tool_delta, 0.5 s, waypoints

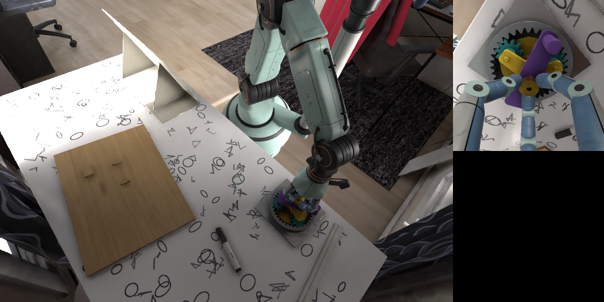R 279 669 325, 0 100 0, -55 0 -84, 20, tips 0 -17 146, 17 10 146, -15 8 146. Base. Camera 753, 7 80 59, 100 -9 0

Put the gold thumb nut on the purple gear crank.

R500499500500500542485t500510495i488493494m511491494 B500500500
